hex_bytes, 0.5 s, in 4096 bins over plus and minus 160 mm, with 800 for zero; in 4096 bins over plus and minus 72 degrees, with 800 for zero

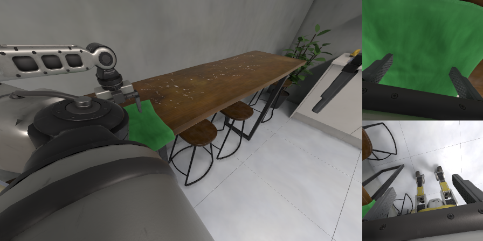R 290 129 135, 0 100 0, 57 0 -82, 110. L -221 303 372, 0 100 0, 82 0 57, 110. Base. Head 55 42. Camera 486, 0 67 74, 100 0 0

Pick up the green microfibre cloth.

8008008008008008000007FE801897800800800000800800800800800
